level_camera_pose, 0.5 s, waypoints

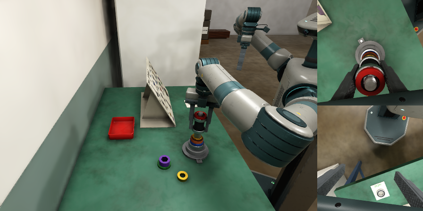R 477 343 1050, 0 100 0, -43 0 -90, 128. L 175 480 629, 0 100 0, 95 0 -30, 54. Base. Camera 616, 1 51 86, 100 -1 0
R619586513500600500457500410128 L544620407500600500595500470054 B500500500

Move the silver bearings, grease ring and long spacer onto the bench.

L544595407500600500596500470044
